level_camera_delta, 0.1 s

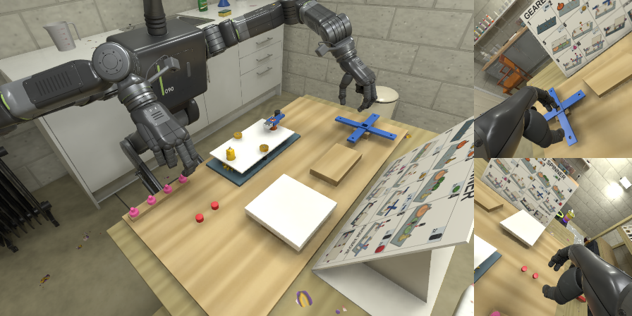R -148 353 418, 0 100 0, 72 0 -70, 37, tips 15 21 125, 23 73 126, 6 72 125, -10 40 66, -22 39 60. L 329 411 724, -2 100 0, -72 -1 70, 43, tips 15 -17 125, 23 -75 125, 7 -76 125, -10 -40 66, -21 -39 60. Base. Camera 519, -5 64 77, 100 8 0

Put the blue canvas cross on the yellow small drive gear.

R500500500500500500501i500500500r500500500l500500500 L554514504500499499500t500500500i500500500m500500500r500500500l500500500 B500500500
